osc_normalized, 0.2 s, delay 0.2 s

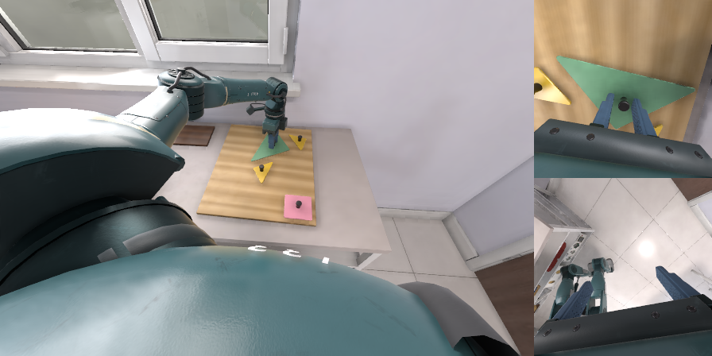R 287 -385 310, 0 0 -100, 0 -100 0, 110. L 562 414 33, 0 1 -100, 95 32 0, 32. Base. Head 40 50. Camera 88 49 526, 49 41 -77, 64 -77 0

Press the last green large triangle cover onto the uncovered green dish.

[0.000, 0.000, 0.000, 0.000, 0.000, 0.000, -1.00, 0.000, 0.000, 0.000, 0.000, 0.000, 0.000, 1.00, 0.000, 0.000, 0.000, 0.000, 0.000]
